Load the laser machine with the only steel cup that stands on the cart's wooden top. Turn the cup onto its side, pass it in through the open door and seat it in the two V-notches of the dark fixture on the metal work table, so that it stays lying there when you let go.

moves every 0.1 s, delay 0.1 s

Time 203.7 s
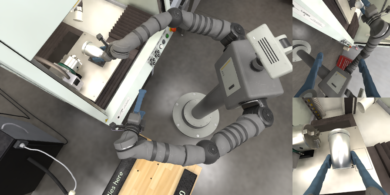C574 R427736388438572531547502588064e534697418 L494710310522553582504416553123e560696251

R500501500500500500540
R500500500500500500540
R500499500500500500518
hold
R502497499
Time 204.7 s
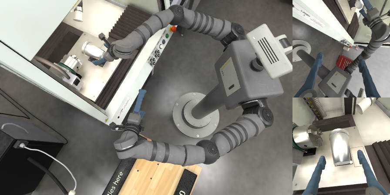C574 R434730384438572531546502589111e536691420 L494710310522553582504416553123e560696251

R544465477
R548465475
R550467474
R551469473
R552472472
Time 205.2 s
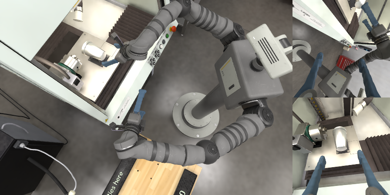C574 R451717375437571531546502589111e541681421 L494710310522553582504416553123e560696251

R553474471
R551477472
R547481475
R539485479e511484491
R531489484
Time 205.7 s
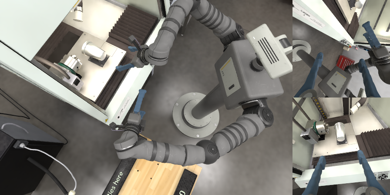C574 R471707364437571531546502589111e548670419 L494710310522553582504416553123e560696251

R521494489
R512496494
hold
hold
hold
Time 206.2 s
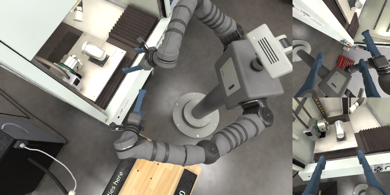C574 R478705361438572531547502589111e551666417 L494710310522553582504416553123e560696251

hold
hold
hold
hold
hold
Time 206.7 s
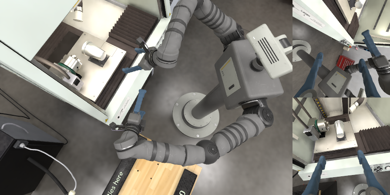C574 R478705361438572531547502588111e551666417 L494710310522553582504416553123e560696251

hold
hold
hold
hold
hold
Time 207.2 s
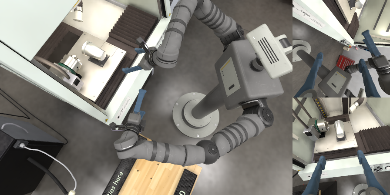C574 R478705361438572531547502588111e551666417 L494710310522553582504416553123e560696251

done
